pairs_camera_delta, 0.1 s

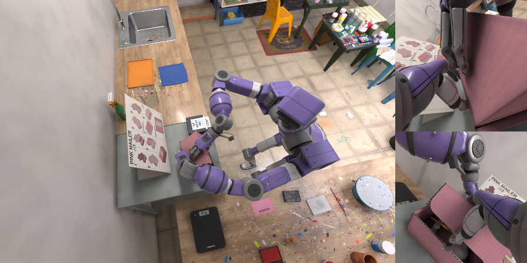R 16 117 1008, -20 58 79, -80 37 -47, 83, tips 16 1 125, 21 100 125, 4 97 125, -12 93 121. L -78 175 1036, -9 48 87, 36 83 -42, 64, tips 14 -9 124, 20 -88 126, 4 -88 125, -13 -90 122. Base. Camera 1065, -3 -45 -89

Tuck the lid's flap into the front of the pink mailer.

R: position x=+0 y=+6 z=+8 rotation rx=+3.5 ry=+4.1 rz=-2.7 grip=-10 thumb thumb_x=-2 thumb_y=+0 thumb_z=+0 index index_x=+0 index_y=-7 index_z=+1 middle middle_x=+0 middle_y=-2 middle_z=+1 ring ring_x=+0 ring_y=+0 ring_z=+0 | L: position x=+1 y=+1 z=+1 rotation rx=+0.0 ry=+0.2 rz=+0.2 grip=+3 thumb thumb_x=+1 thumb_y=+2 thumb_z=+0 index index_x=+1 index_y=+1 index_z=+0 middle middle_x=+0 middle_y=+0 middle_z=+0 ring ring_x=+0 ring_y=+0 ring_z=+0 | base forward=+0 left=+0 turn_left=+0.0
